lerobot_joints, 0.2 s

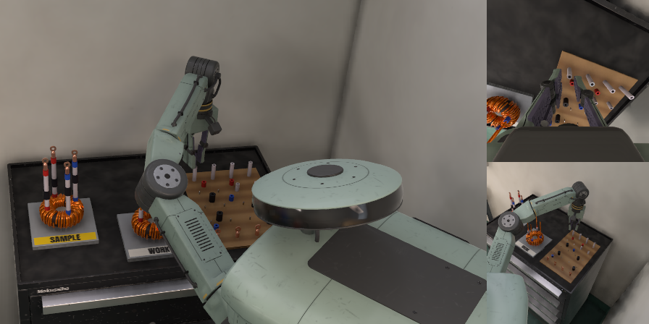R joints 9 115 87 60 -111 -105 -52, 678 -405 75, 0 1 -100, -34 -94 -1, 22. Torso joints 619. Base. Camera -288 1022 1244, 41 -72 -56, -83 -56 10
{"j1.pos": 9.1, "j2.pos": 114.7, "j3.pos": 87.5, "j4.pos": 60.1, "j5.pos": -110.8, "j6.pos": -104.5, "j7.pos": -52.3, "grip.pos": 18, "t1.pos": 618.6, "forward.pos": 0.0, "left.pos": 0.0, "turn_left.pos": 0.0}

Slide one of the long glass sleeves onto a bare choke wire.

{"j1.pos": 9.3, "j2.pos": 114.5, "j3.pos": 87.5, "j4.pos": 60.3, "j5.pos": -110.6, "j6.pos": -104.1, "j7.pos": -52.6, "grip.pos": 18, "t1.pos": 618.6, "forward.pos": 0.1, "left.pos": 0.2, "turn_left.pos": 0.0}
